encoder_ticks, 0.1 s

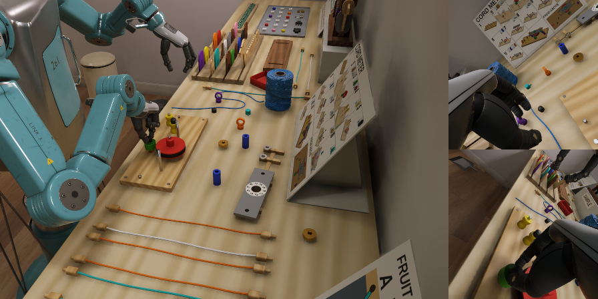R joints 27 30 -58 131 26 -76 17, 319 -29 65, 1 0 -100, 58 82 1, 4, tips 15 32 124, 16 58 125, 7 45 63. L joints 31 41 -29 135 36 -92 34, 425 188 163, 0 -1 -100, -96 29 0, 32, tips 15 -23 124, 22 -70 125, 4 -71 125. Torso joints 326. Base. Camera 376 -909 643, 14 79 -59, 98 -18 -1
2360,2394,1389,3542,2341,1182,2237,4,15,32,124,16,58,125,7,45,63,2401,2517,1722,3579,2456,998,2435,32,15,-23,124,22,-70,125,4,-71,125,326,0,0,2048

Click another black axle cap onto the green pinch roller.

2357,2394,1387,3534,2338,1190,2234,0,17,51,117,19,40,118,7,45,63,2402,2516,1722,3577,2457,998,2435,32,15,-23,124,22,-70,125,4,-71,125,326,0,0,2048
